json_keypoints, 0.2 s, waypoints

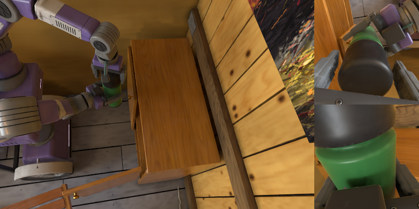R 511 -22 925, 88 45 -17, 45 -89 0, 78. L 489 -32 1034, 0 0 -100, -95 32 0, 92. Camera 510 -480 1772, 18 38 -91, 98 -15 13
{"right": {"points": [405.2, -75.6, 945.6, 488.3, 21.8, 924.6, 532.9, -65.9, 924.8]}, "left": {"points": [489.7, -32.0, 1153.7, 436.5, -14.0, 1033.8, 542.1, -50.2, 1033.5]}}

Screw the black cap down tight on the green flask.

{"right": {"points": [404.5, -75.3, 947.3, 490.1, 17.4, 926.4, 529.9, -61.4, 926.6]}, "left": {"points": [489.1, -32.3, 1153.8, 433.2, -37.0, 1033.9, 544.5, -28.1, 1033.6]}}
